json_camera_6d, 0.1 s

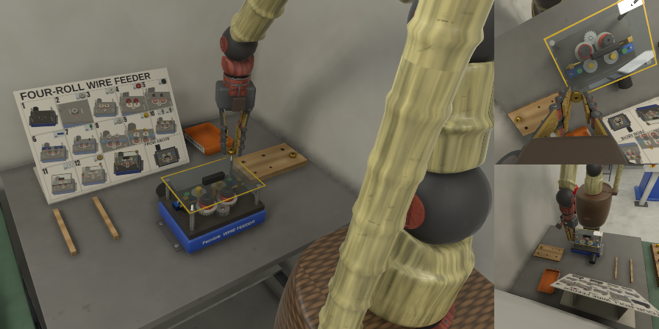R -42 -48 1047, -8 82 57, -97 6 -24, 23. Base. Camera 726, 8 -82 -57
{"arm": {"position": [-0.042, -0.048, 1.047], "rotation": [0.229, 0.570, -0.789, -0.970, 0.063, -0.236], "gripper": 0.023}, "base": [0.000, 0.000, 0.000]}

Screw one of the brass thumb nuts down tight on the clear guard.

{"arm": {"position": [-0.040, -0.049, 1.048], "rotation": [0.229, 0.570, -0.789, -0.970, 0.063, -0.235], "gripper": 0.013}, "base": [0.000, 0.000, 0.000]}
